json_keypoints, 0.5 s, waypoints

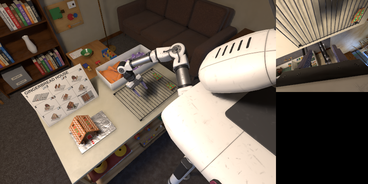R 652 -34 960, -52 -30 -80, 15 -95 26, 67. Base. Camera 76 374 1816, 53 -34 -77, -58 -81 -4
{"arm": {"points": [714.3, 2.8, 1056.3, 645.9, 7.8, 948.8, 658.8, -74.8, 971.6]}, "base": [0.0, 0.0, 0.000]}

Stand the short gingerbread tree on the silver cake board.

{"arm": {"points": [756.2, -206.2, 1015.5, 673.3, -181.4, 921.9, 683.6, -267.0, 930.1]}}
